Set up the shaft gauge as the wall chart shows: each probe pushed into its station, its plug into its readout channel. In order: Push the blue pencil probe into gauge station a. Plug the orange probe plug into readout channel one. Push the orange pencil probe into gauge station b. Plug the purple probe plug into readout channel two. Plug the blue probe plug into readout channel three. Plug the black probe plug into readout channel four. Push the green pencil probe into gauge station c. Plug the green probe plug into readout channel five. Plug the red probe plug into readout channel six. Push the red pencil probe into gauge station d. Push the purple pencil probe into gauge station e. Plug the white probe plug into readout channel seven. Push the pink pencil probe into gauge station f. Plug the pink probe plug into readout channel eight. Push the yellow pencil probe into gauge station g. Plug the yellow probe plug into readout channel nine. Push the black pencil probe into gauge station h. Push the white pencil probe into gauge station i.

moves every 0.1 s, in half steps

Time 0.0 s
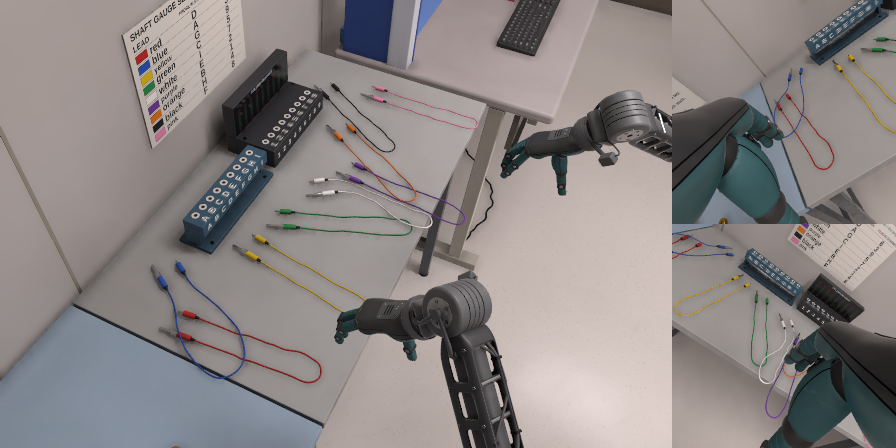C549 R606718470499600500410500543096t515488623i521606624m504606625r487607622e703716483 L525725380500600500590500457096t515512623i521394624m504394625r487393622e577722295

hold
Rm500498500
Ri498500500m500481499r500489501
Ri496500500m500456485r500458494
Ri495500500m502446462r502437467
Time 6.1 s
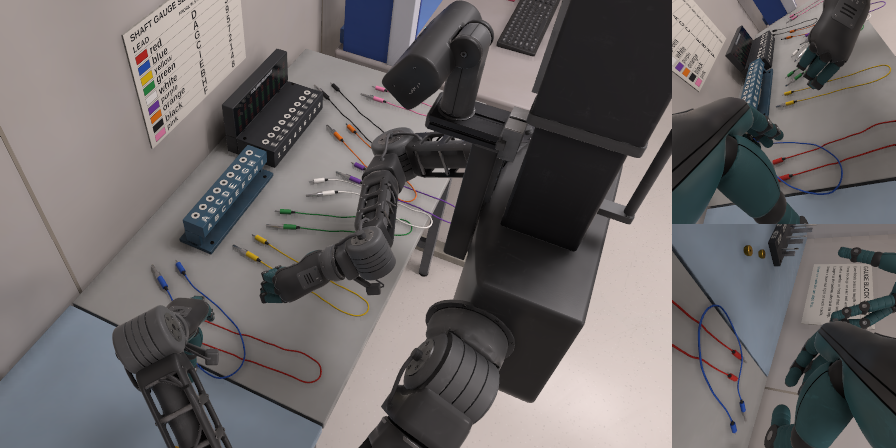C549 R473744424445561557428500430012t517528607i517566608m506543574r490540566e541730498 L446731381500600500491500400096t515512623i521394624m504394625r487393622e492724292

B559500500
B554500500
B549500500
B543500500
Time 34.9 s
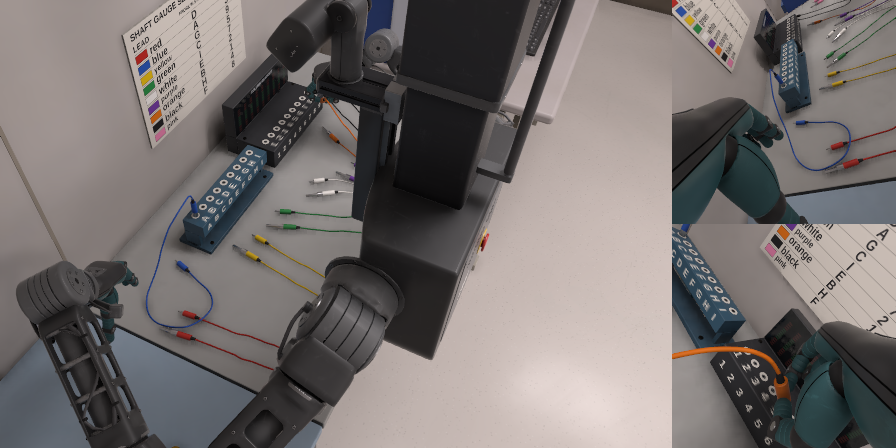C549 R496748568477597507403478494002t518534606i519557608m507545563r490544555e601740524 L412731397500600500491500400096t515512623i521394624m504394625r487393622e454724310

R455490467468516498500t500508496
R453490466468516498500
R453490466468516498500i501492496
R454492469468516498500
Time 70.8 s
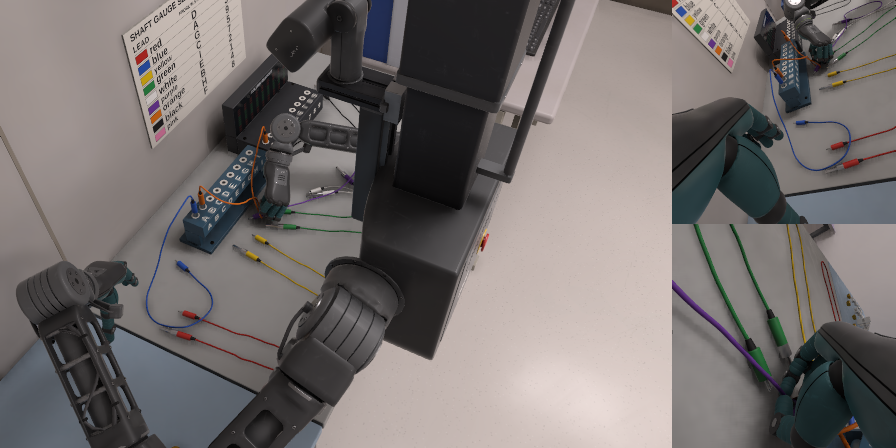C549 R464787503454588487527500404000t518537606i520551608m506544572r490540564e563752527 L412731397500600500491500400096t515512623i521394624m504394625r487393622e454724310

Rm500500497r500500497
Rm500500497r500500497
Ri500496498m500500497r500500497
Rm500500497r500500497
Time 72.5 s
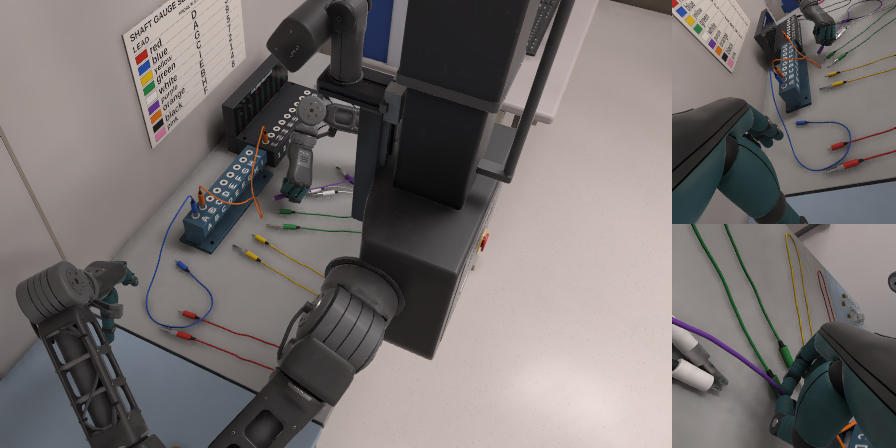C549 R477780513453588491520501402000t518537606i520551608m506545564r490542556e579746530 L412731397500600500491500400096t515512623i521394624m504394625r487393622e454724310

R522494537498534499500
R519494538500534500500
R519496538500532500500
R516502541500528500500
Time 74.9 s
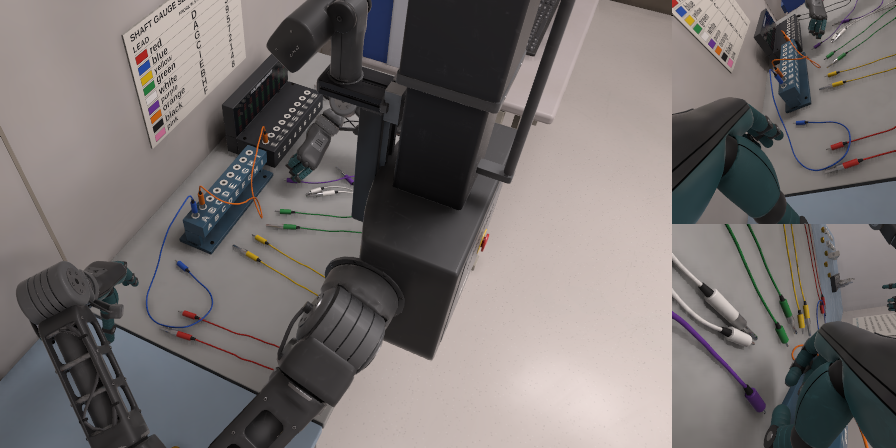C549 R479777534435575512483500402012t518528606i518566608m506543574r490541566e594748521 L412731397500600500491500400096t515512623i521394624m504394625r487393622e454724310

R485488505505500530500
R488490502504500523500
R491492501502502516500
hold
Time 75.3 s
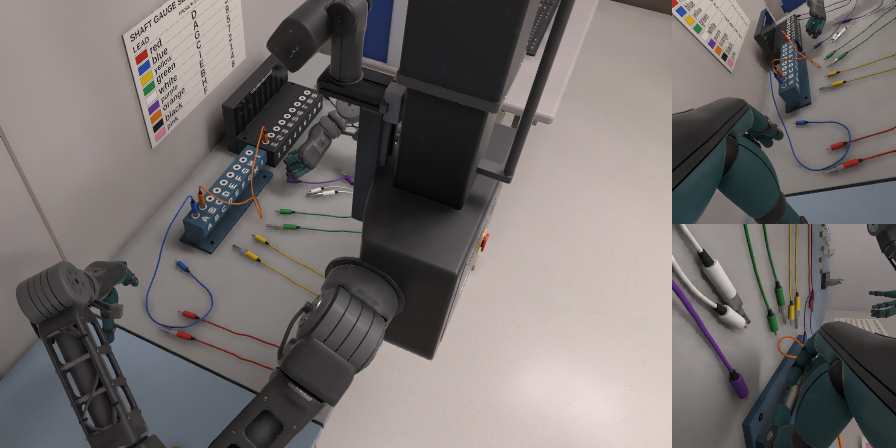C549 R476775535423562514482500402012t518528606i518566608m506543574r490541566e595751515 L412731397500600500491500400096t515512623i521394624m504394625r487393622e454724310

R499500502501500503500
hold
R500500500
R501502498
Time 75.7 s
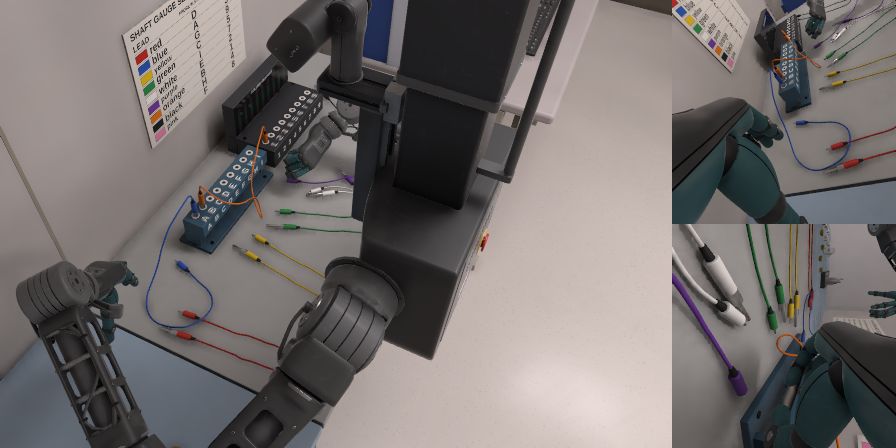C549 R476775535422561515482500402012t518528606i518566608m506543574r490541566e595752515 L412731397500600500491500400096t515512623i521394624m504394625r487393622e454724310

R501514498500496500500
R503528499500494500500
R503536497500494500500
R503538497500494500500
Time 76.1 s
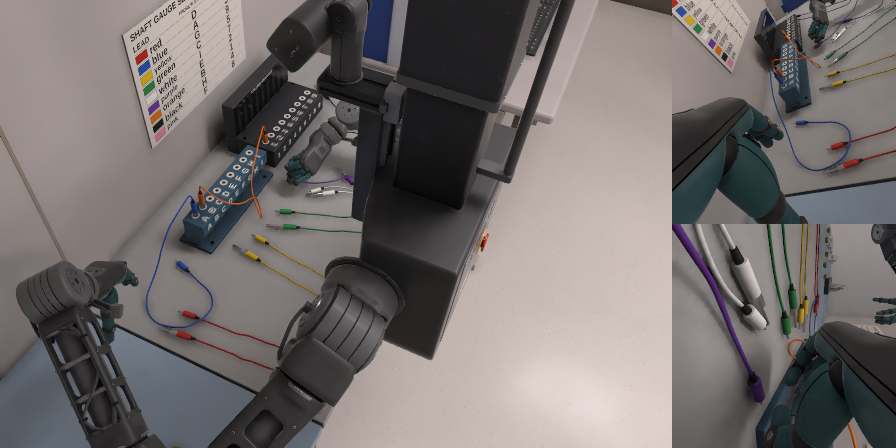C549 R477781534422561511486500401012t518528606i518566608m506543574r490541566e594752514 L412731397500600500491500400096t515512623i521394624m504394625r487393622e454724310

R503534499
R502530501
R500524500
R500518500
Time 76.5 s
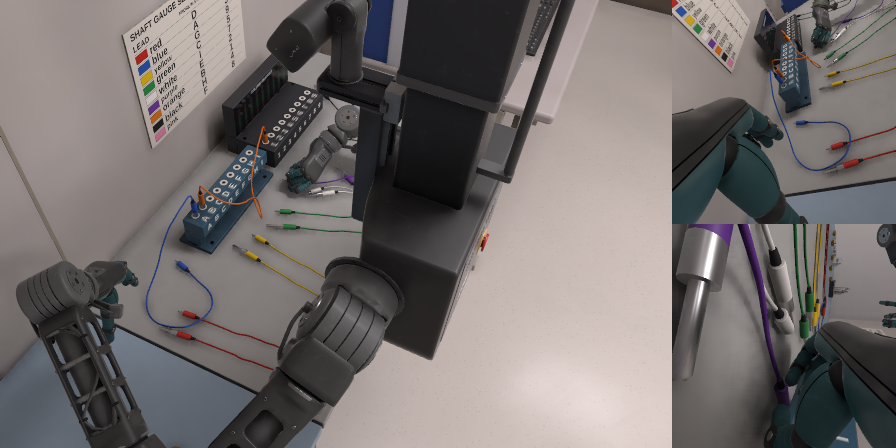C549 R477787534422561511487501401012t518528606i518566608m506543574r490541566e593754513 L412731397500600500491500400096t515512623i521394624m504394625r487393622e454724310

R500508500
hold
R500502500t500504500i500495500
hold
Ri501495500
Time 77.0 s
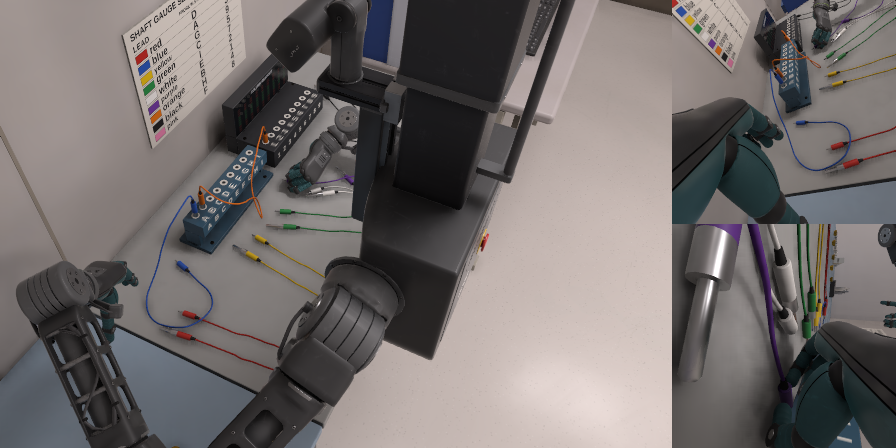C549 R477787534422561511487501401009t517529606i518564608m506543574r490541566e593754512 L412731397500600500491500400096t515512623i521394624m504394625r487393622e454724310

Rt501502500i501495500
hold
Rt500502500i500495500
Rt500503500i500495500
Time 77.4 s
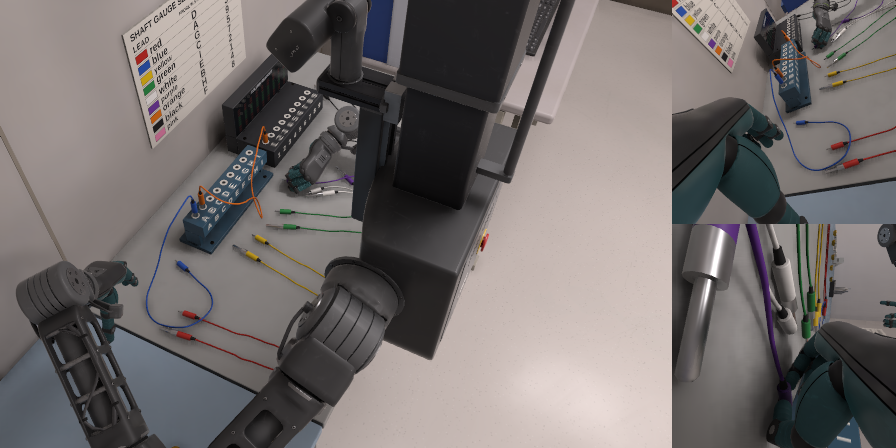C549 R477787534422561511487500401003t517533606i518559608m506543574r490541566e593754512 L412731397500600500491500400096t515512623i521394624m504394625r487393622e454724310

Ri501495500
Rt500501499i500497498
Rt501507496i502492495m500500498r500500497
R500502500t502513492i503487491m500500497
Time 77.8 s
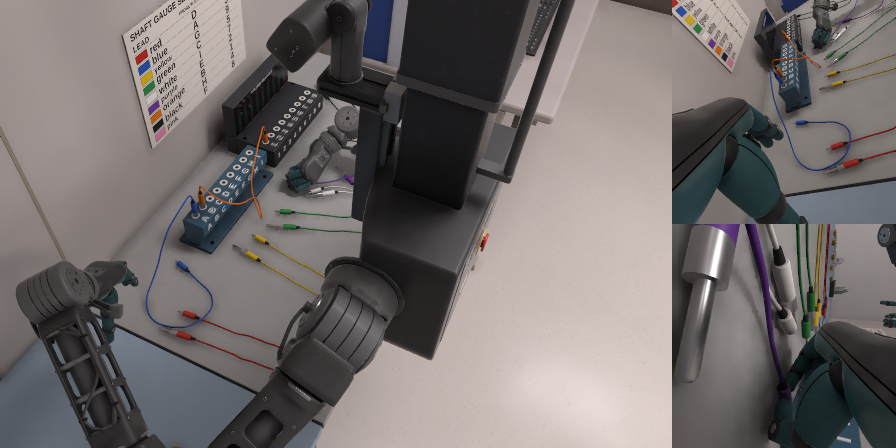C549 R477787534422561511487500401002t517534606i518558607m506543573r490541566e593754512 L412731397500600500491500400096t515512623i521394624m504394625r487393622e454724310

R502500501t502514492i503486491m500500497r500500497
Rt502516492i503485491m500500497r500500497
R500500500t502514493i503486492m500500497r500500497
Rt501509496i502490495m500500497r500500497
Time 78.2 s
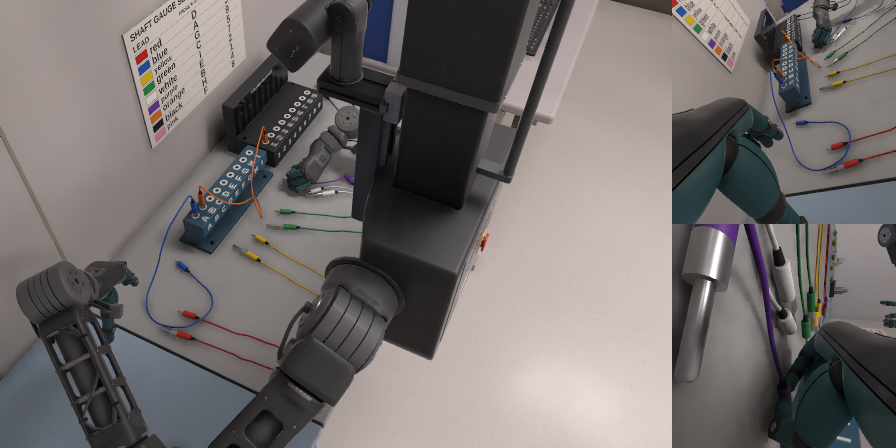C549 R477787534422561511487501401001t518534606i518558608m507543569r490541561e593754512 L412731397500600500491500400096t515512623i521394624m504394625r487393622e454724310

Rt501507497i502492496m500500497r500500497
Rt501509496i502491495m500500497
Rt501510495i502490494m500500497r500501497
Rt501512494i502488493m500500497
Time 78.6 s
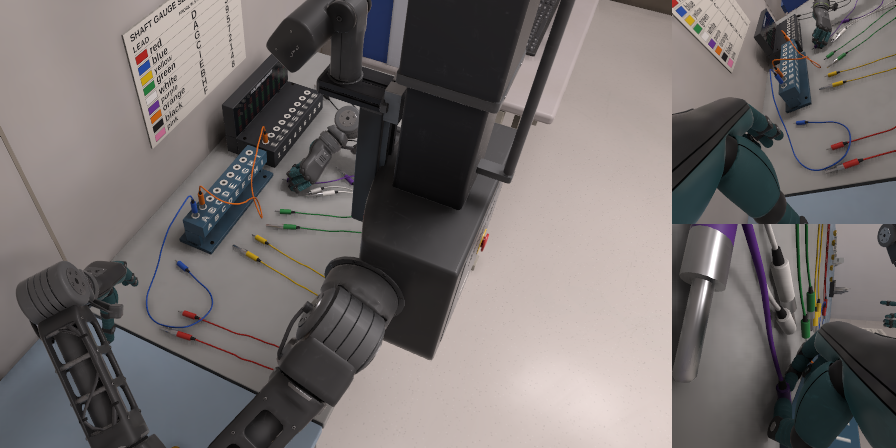C549 R477787534422561511487501401001t518534606i520558608m507544565r490541558e593754513 L412731397500600500491500400096t515512623i521394624m504394625r487393622e454724310

Rt501513493i501487492m500501498
Rt502514492i499486491r500501499
Rt503515492m500501499
Ri499485490r500501499
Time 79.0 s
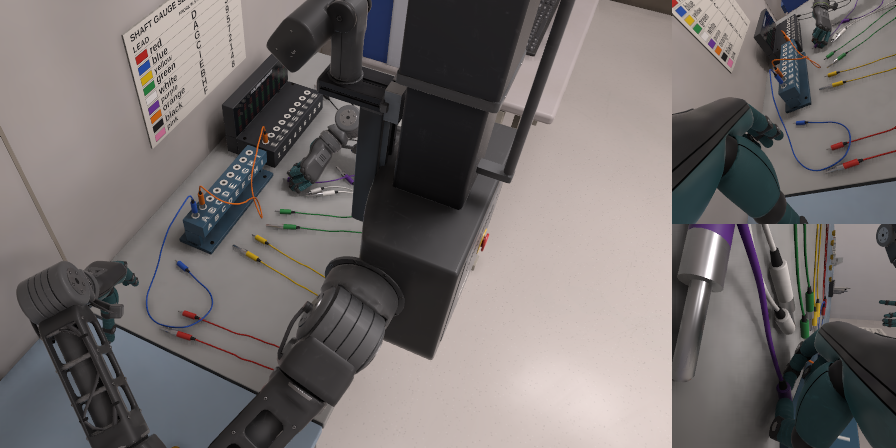C549 R477787534422562511487500401001t517534606i519558608m507545563r490542556e593754513 L412732397500600500491500400096t515512623i521394624m504394625r487393622e454724310

Rt502515491
hold
hold
R498488499
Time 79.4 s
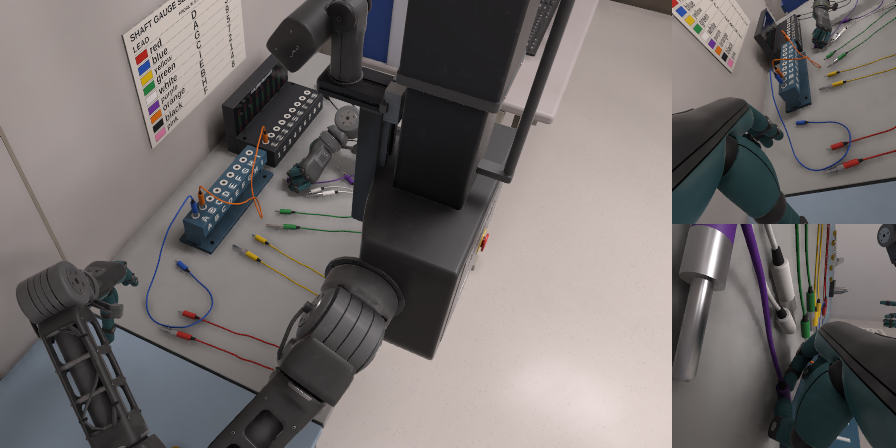C549 R477787534422561511487501401001t518534606i520557608m507545563r490543555e593754513 L412731397500600500491500400096t515512623i521394624m504394625r487393622e454724310

R496472500
R494454504498500499500t500514492i501486491
R496444505496504499500t500509495i501490494
R499450504488512493500t499506497i499493496
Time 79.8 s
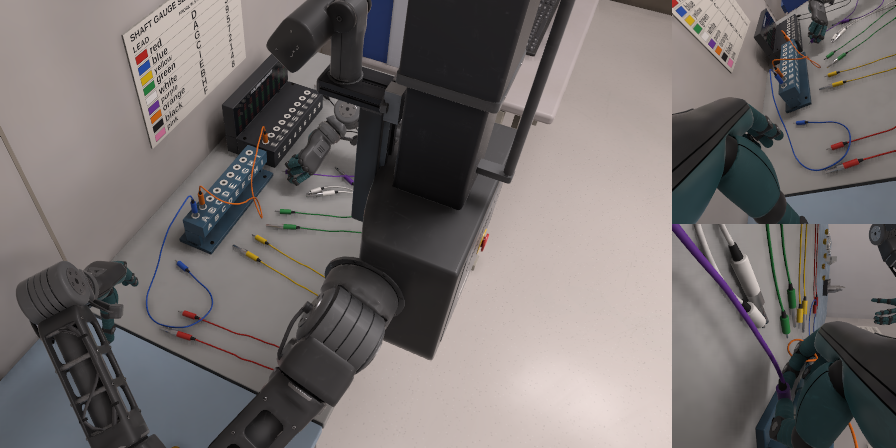C549 R476778535422562511486499401001t516535606i521557608m507545563r490543555e593752515 L412731397500600500491500400096t515512623i521394624m504394625r487393622e454724310

R501462503478518489500
R500466504475520488500i500492495
R502466505475522486500i502491495
R502466505475524486500
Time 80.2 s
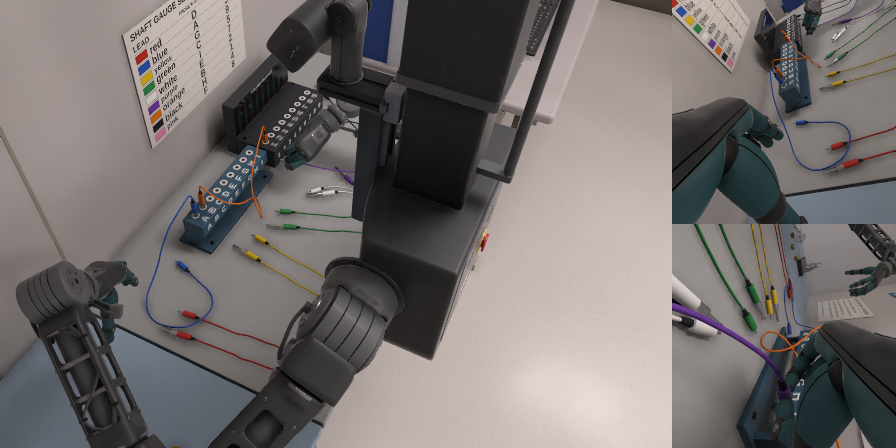C549 R476770536430571510470484406002t516534606i518558608m507545563r490543555e594751517 L412731397500600500491500400096t515512623i521394624m504394625r487393622e454724310

R502468505475524486500
R502468505475522486500
R501468507475522488500
R503466510475522488500
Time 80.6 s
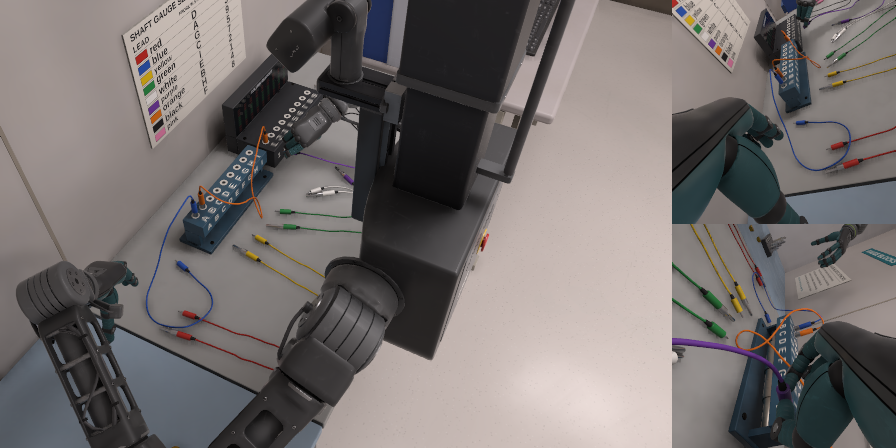C549 R477763537439579507452471417002t516534606i519558608m507545563r490543555e594749519 L412731397500600500491500400096t515512623i521394624m504394625r487393622e454724310

R503466510475522486500
R502468512475522486500
R501470513475524486500
R502472516475524486500
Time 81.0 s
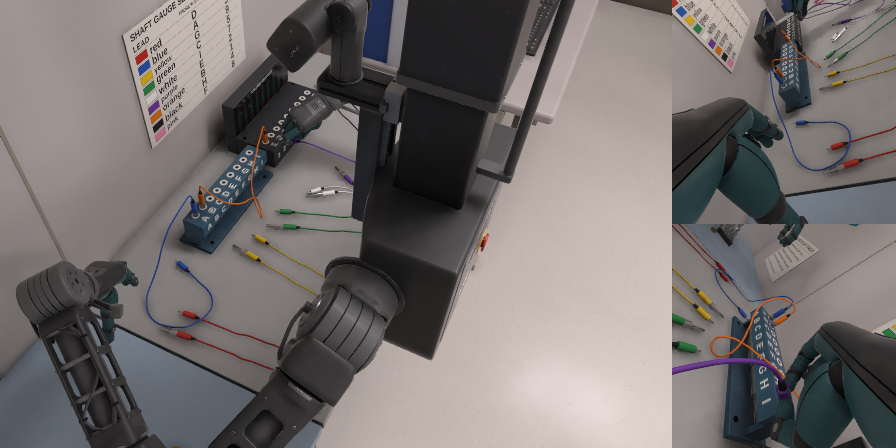C549 R478756539449586501436463433002t516534606i519558608m507545563r490543555e594747521 L412731397500600500491500400096t515512623i521394624m504394625r487393622e454724310

R502472518475522486500
R502474522475522488500
R501476524475522488500
R502480527475522486500
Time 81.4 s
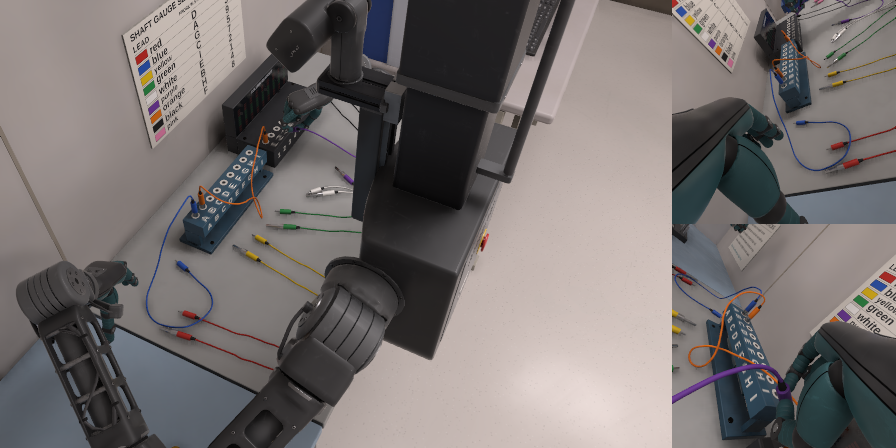C549 R479751543457590492422459453002t516534606i519558608m507545563r490543555e593745525 L412731397500600500491500400096t515512623i521394624m504394625r487393622e454724310

R502482529475524486500
R501484530475524486500
R500488532475522486500
R497490533475522486500
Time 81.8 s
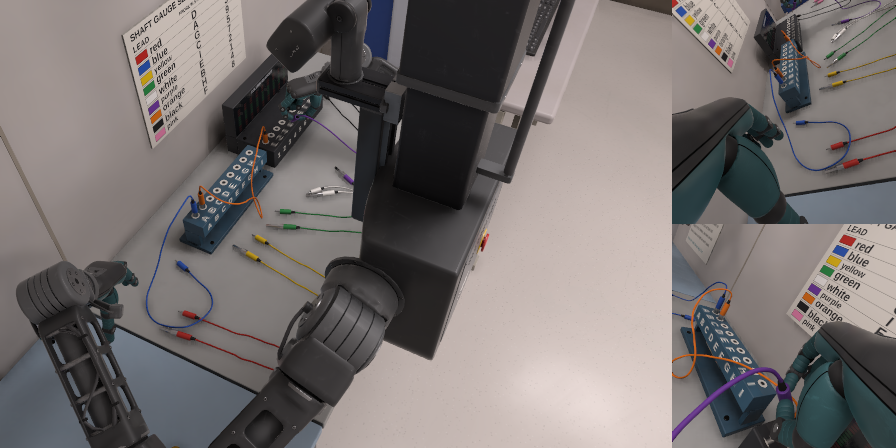C549 R479747549465592481411461475002t516534606i519558608m507545563r490543555e592741529 L412731397500600500491500400096t515512623i521394624m504394625r487393622e454724310

R496494533475524486500
R492500531475524486500
R487506532475522486500
R484510528477522487500
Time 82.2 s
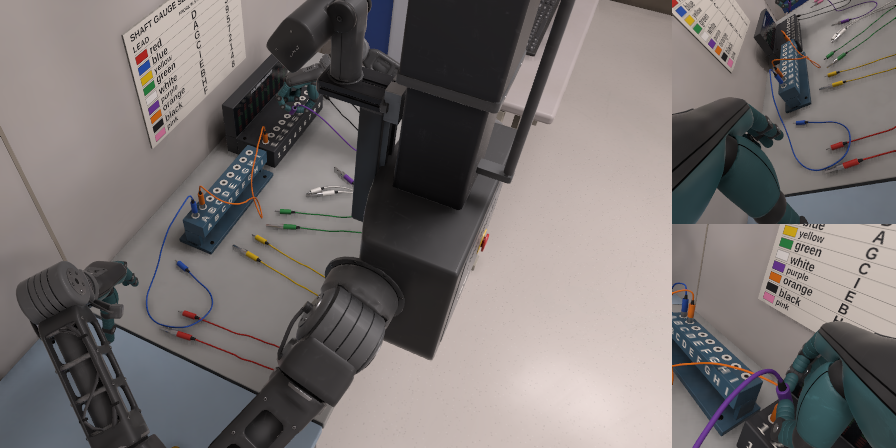C549 R478747556470590469405468499002t516534606i519558608m507545563r490543555e590738533 L412731397500600500491500400096t515512623i521394624m504394625r487393622e454724310

R480514522477524487500
R478520517475524486500
R478522513475522486500
R477522510475522486500
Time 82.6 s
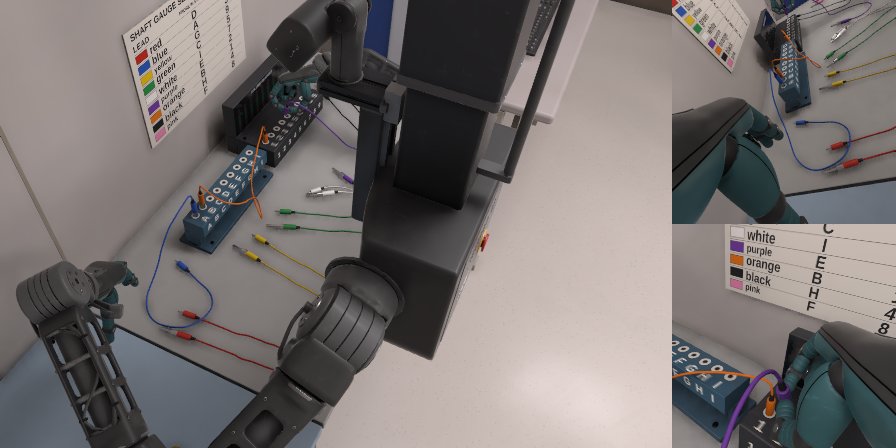C549 R473751560473586457404480520002t516534606i519558608m507545563r490543555e586736536 L412731397500600500491500400096t515512623i521394624m504394625r487393622e454724310

R477524508475524486500e487492512
R479526509477524489500e487492510
R479526509478522489500e484498507
R475534507482516491500
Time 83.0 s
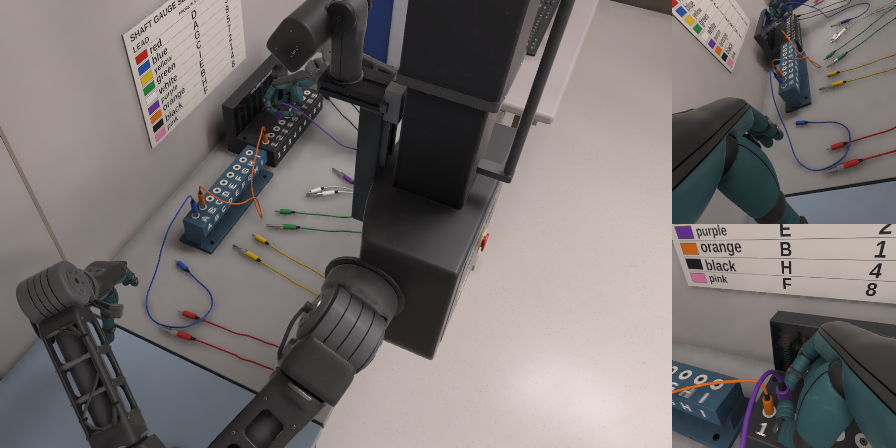C549 R469756561473580446408495539002t516534606i519558608m507545563r490543555e583735538 L412731397500600500491500400096t515512623i521394624m504394625r487393622e454724310

R474544505490508494500
R477544504497504497500
R484536502500502500500
R493522501
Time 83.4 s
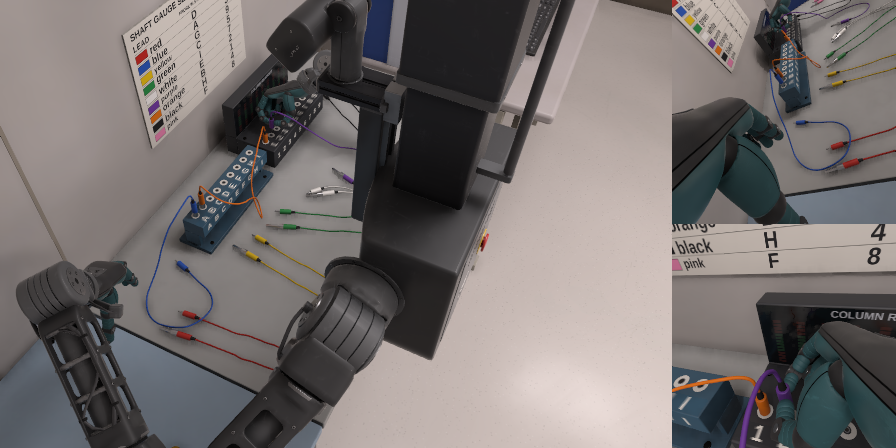C549 R464765562473578443410499543002t516534606i519558608m507545563r490543555e578738537 L412731397500600500491500400096t515512623i521394624m504394625r487393622e454724310

hold
hold
hold
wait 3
R500500500498500499500
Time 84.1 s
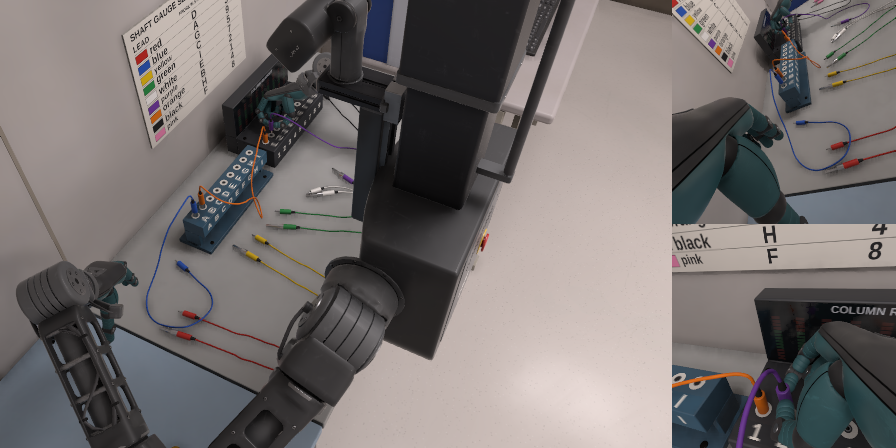C549 R464766562472578443410499543002t516534606i519558608m507545563r490543555e578739537 L412731397500600500491500400096t515512623i521394624m504394625r487393622e454724310

R497502501492500499500
R497506503488500502500
R497506501493500501500
R500504500
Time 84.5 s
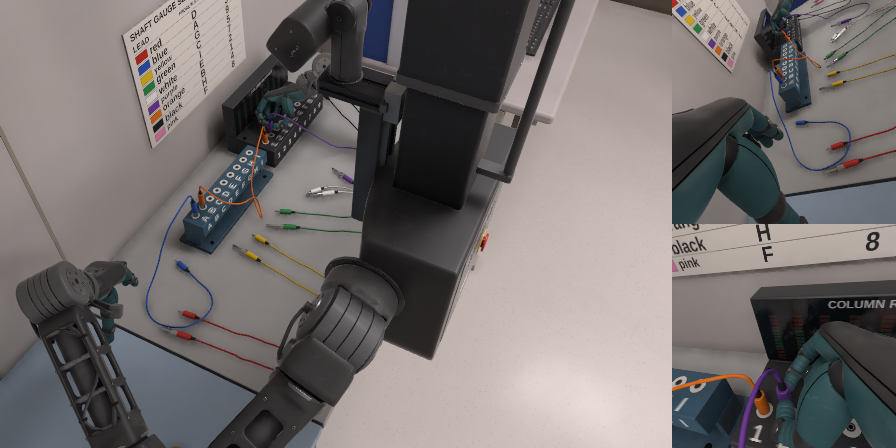C549 R463767562472574439410501543002t516534606i519558608m507545563r490543555e576740537 L412731397500600500491500400096t515512623i521394624m504394625r487393622e454724310

R502504501
R502506501
R500506500
R500506500
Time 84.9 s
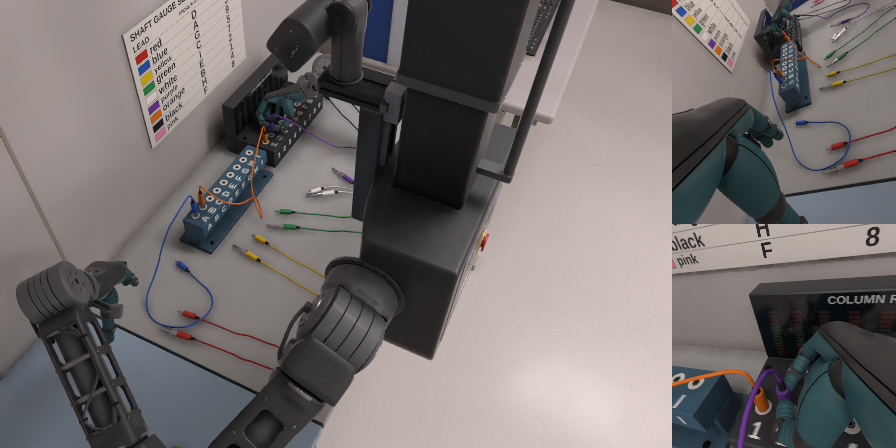C549 R463768562472574439410501543002t516534606i519558608m507545563r490543555e576740537 L412731397500600500491500400096t515512623i521394624m504394625r487393622e454724310

R500504500
R500506500
R500508500
R500510500
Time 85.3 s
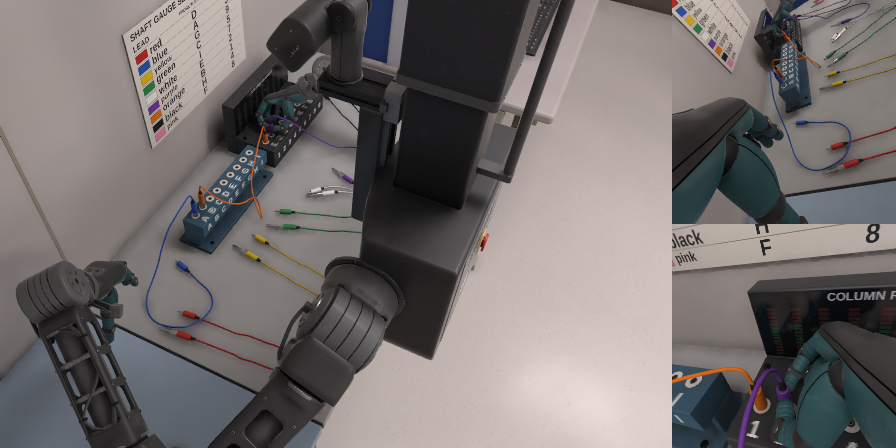C549 R463769563472574439410501543002t516534606i519558608m507545563r490543555e576740536 L412731397500600500491500400096t515512623i521394624m504394625r487393622e454724310

R501512498t500507496
R501498498t500509495i502489493
Ri502488493
hold
